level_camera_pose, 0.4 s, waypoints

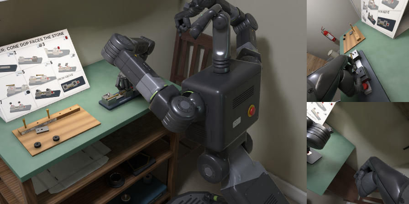R 144 556 1432, 0 100 0, -72 0 69, 0, tips 22 44 80, 18 48 125, 6 44 75, -10 40 66, -22 38 59. L -113 765 1260, -2 100 -1, 69 2 72, 15, tips 16 -26 107, 17 -67 108, 6 -45 62, -10 -43 56, -22 -42 51. Camera 810, 1 55 83, 100 -2 0
R536639608500600500428500569000t500500500i500500500m500500500r500500500l500500500 L472691565498600499569502572015t500500500i500500500m500500500r500500500l500500500

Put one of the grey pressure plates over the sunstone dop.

Ri500501500m500499500r500500501 L472691565498600499569502573013t499500500i501500500m500501501r500501500l501501501
